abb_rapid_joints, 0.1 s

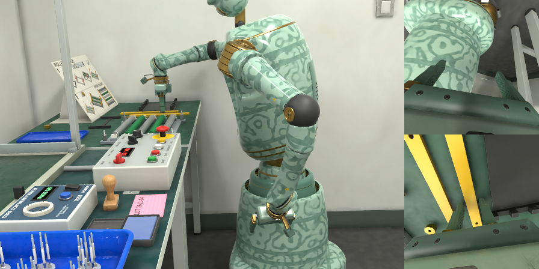R joints 105 51 -96 99 117 -99 68, 556 -276 779, 0 0 -100, 19 -98 0, 33. L joints -49 43 -19 96 141 -21 30, 28 258 485, 23 -59 -78, 93 37 -1, 110. Torso joints 166. Base. Camera -80 1602 1165, 23 -94 -25, -97 -22 -4
T_ROB_R: MoveAbsJ [104.6,51.5,-96.0,99.1,117.1,-98.9,67.5], vmax, fine, tool0;
T_ROB_R: g_MoveTo 33.4;
T_ROB_L: MoveAbsJ [-48.6,43.4,-18.6,96.2,141.1,-21.2,30.3], vmax, fine, tool0;
T_ROB_L: g_MoveTo 110.0;
Set_torso [166.2];
Set_base [0.0,0.0,0.0];

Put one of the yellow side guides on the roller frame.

T_ROB_R: MoveAbsJ [104.0,51.4,-96.0,98.9,116.5,-98.3,67.2], vmax, fine, tool0;
